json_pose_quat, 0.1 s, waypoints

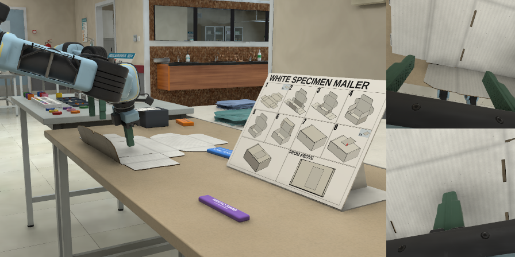R 570 -37 30, 22 16 -96, -4 -98 -17, 0. L 532 149 104, 0 -4 -100, -6 -100 4, 108. Base. Camera -60 -1355 331, 55 82 -17, 83 -56 0
{"right": {"position": [0.570, -0.037, 0.030], "rotation": [0.085, -0.990, 0.029, -0.106], "gripper": 0.000}, "left": {"position": [0.532, 0.149, 0.104], "rotation": [0.018, 0.999, -0.032, 0.001], "gripper": 0.108}, "base": [0.000, 0.000, 0.000]}

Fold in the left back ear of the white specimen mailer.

{"right": {"position": [0.553, -0.037, 0.029], "rotation": [0.085, -0.991, 0.027, -0.103]}, "left": {"position": [0.533, 0.149, 0.103], "rotation": [0.019, 0.999, -0.033, 0.001]}, "base": [0.016, 0.000, 0.000]}
